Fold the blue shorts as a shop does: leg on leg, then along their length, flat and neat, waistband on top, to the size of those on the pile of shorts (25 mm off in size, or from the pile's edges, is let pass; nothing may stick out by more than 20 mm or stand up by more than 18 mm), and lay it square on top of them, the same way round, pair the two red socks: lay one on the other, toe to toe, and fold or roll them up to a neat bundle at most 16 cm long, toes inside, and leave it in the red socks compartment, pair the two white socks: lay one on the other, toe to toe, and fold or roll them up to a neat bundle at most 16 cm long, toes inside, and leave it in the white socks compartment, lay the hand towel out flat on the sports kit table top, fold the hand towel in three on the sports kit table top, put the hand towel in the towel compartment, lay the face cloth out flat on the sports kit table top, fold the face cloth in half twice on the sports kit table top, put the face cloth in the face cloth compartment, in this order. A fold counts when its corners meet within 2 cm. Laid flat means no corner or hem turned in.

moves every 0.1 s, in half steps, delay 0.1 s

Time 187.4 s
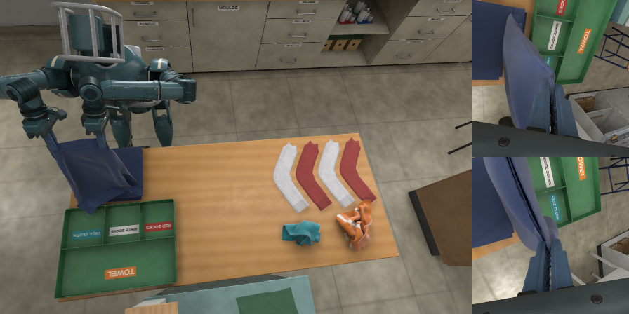C567 R359719343505590456511456411004e293701390 L399720348494589454511455411004e469698395

R500516538506500500500e490492514 L498514538506500500500
R500516538506500502500e490486520 L500514540506500500500
R500516538506502502500e490488516 L500514540506500502500
R500516538506500500500e492496510 L500512536506500502500
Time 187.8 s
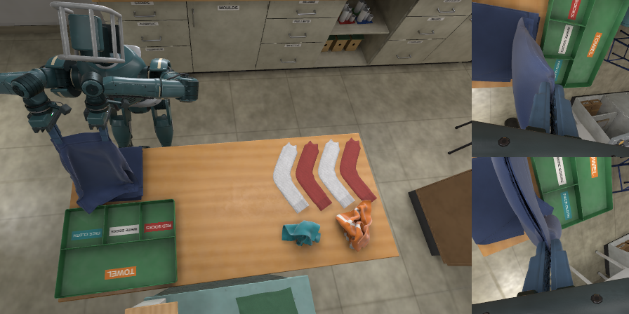C567 R359723351504591459511459409004e290699393 L398723356493590458511458410004e471698397

R500512532506500500500e492500508 L498512530506500500500
R498508526e496496510 L498508526
R498506520504500500500e496492510 L498504520502500500500
R500504512e498494508 L500502512
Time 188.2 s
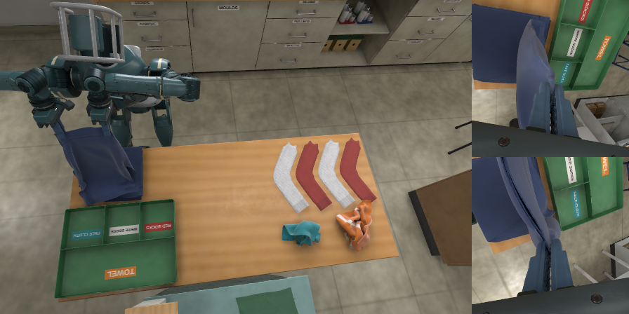C567 R359725358504592462511462408004e289699395 L398725362493592460511461409004e473698398

hold
hold
hold
hold
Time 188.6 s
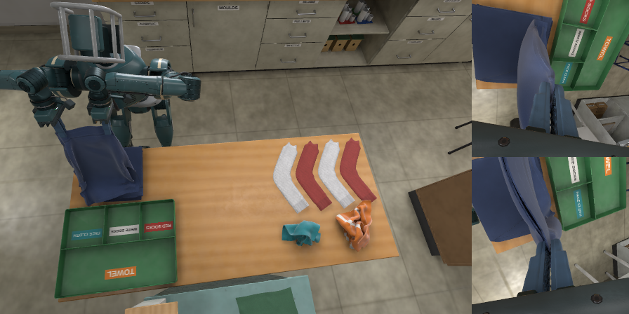C567 R359726359504593463511463408004e288698396 L398726363493592461511462408004e473698398

hold
hold
hold
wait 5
R498500510502500500500 L500500510502502500500
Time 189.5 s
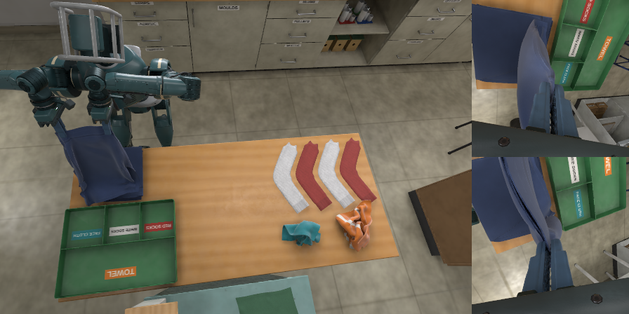C567 R359726359504593463511463408004e288698396 L398726363493592461511462408004e473698398

R498500522 L498500520504502500500
R496500534504502502500e496486518 L498500530506502500500
R496502538506502502500e496480526 L498502536506500502500
R498504540506502500500e494484524 L498504538506500502500
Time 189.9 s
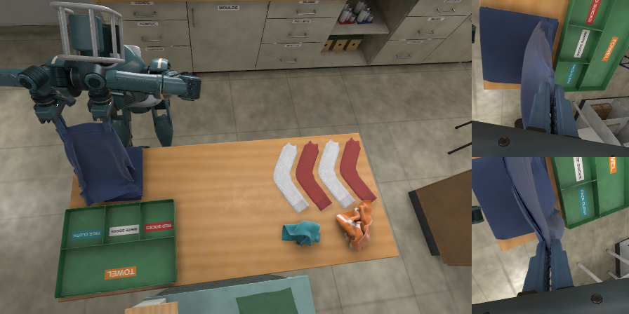C567 R359726364503594465511465407004e288697398 L398726367492593464510464407004e473698398

R498504538506502500500 L498504538506502500500
R496504538508500502500 L498504536506502500500
R496504536508500502500 L500504534506502500500
R498502530 L500502528
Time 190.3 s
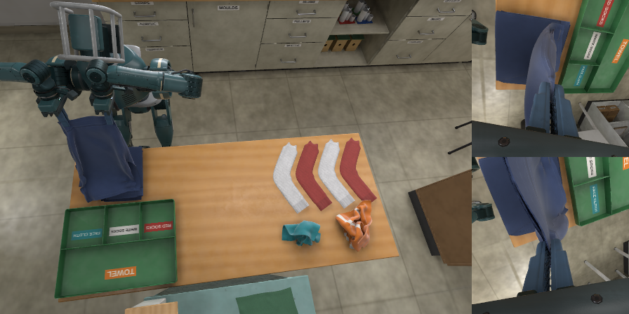C567 R358727372503595469511469405004e286695402 L398727375491594468510468406004e474697400

R498500522504502500500 L500500520504500500500
R500500512 L500500512
R500500504
L500500500
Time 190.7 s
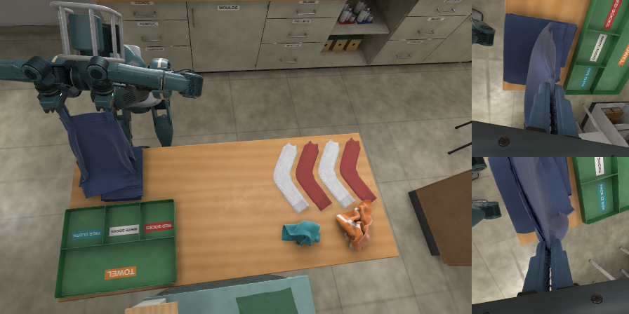C567 R358727376502596471510471405004e286694403 L398727379491595470510470405004e475697400

hold
hold
hold
hold
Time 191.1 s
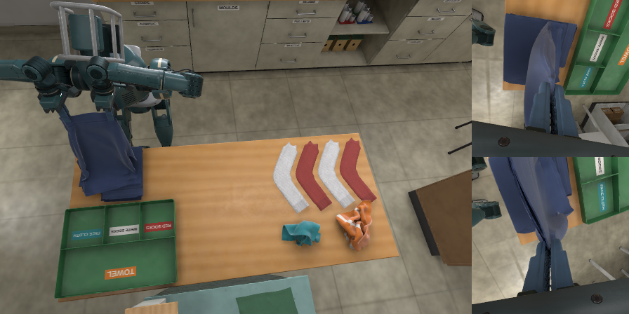C567 R358728376502596471510471405004e286694403 L398727379491595470510471405004e475697400

hold
hold
hold
hold
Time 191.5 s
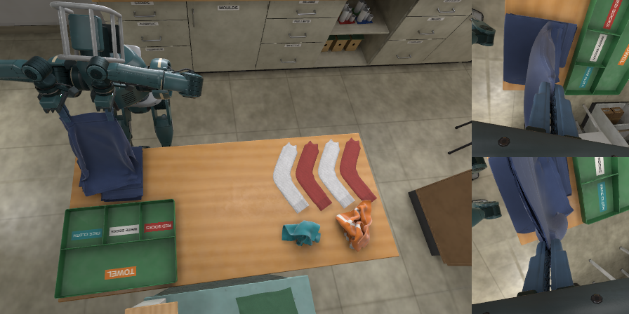C567 R358728376502596471510471405004e286694403 L398727379491595470510471405004e475697400

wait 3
R500492506500502500500 L498498502500502500500
R500484512500504500500 L496494504500504500500
R498480514502504500500e504488516 L496494506502506500500
R498480512502504500500e502484520 L496494508502506500500e500496506
R498482510502504500500e502484520 L498494506502504500500
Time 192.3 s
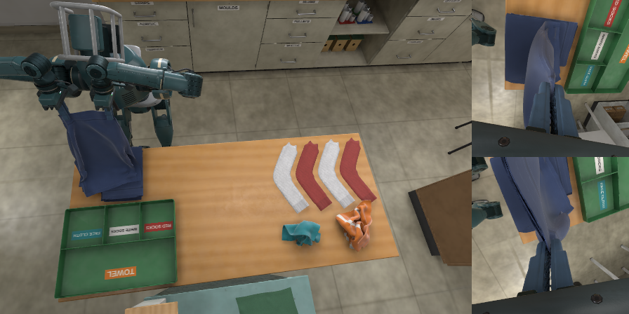C567 R358725378502596472508472404004e286693404 L397726379491595470507471405004e474697400

R496484512502504500500e500486520 L498494504500504500500
R498490508
R500494502500502498500
R500498500 L500500500
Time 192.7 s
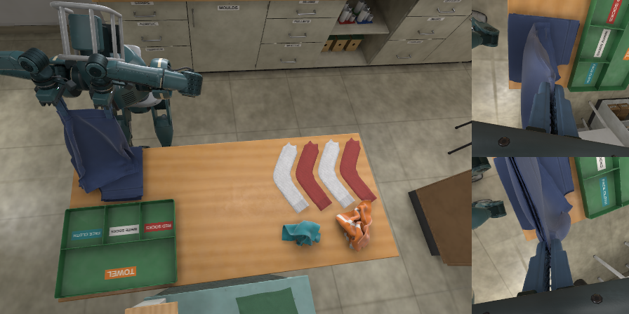C567 R357722380501596473506473404004e287690408 L397725380490595471505471404004e474696401

hold
hold
hold
hold
